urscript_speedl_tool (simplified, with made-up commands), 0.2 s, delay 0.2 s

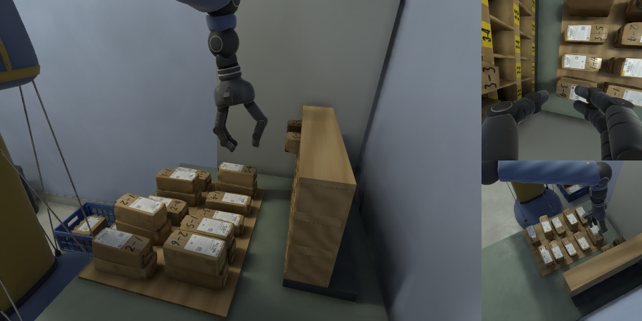R 14 298 683, 21 98 -6, -95 22 20, 45, tips 0 -35 177, 15 33 178, -15 33 178. Base. Camera 503, 1 47 88, 100 -2 0

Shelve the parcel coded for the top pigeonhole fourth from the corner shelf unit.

speedl(in_tool([-0.016, 0.001, 0.021, -0.12, 0.13, 0.69]), a=5)
rq_move(172)
set_thumb([0.000, -0.012, 0.000])
set_index([0.000, 0.009, 0.000])
set_middle([0.000, 0.000, 0.000])
set_base([0.000, 0.000, 0.00])
